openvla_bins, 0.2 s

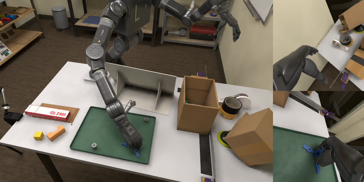R -12 268 968, -2 74 67, 76 45 -47, 12, tips 15 29 124, 15 68 125, 6 43 68, -10 40 60, -21 39 54. L 526 -323 1140, -2 74 67, -82 -40 41, 96, tips 15 12 123, 21 -106 124, 4 -106 125, -13 -107 122, -28 -104 102. Base. Camera 871, 2 -74 -67

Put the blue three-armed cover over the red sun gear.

128 127 128 128 128 128 0 128 128 128 128 128 128 128 128 127 128 129 127 128 129 127 128 128 128 128 128 128 255 128 128 128 128 128 128 128 128 128 128 128 128 128 128 128 128 128 128
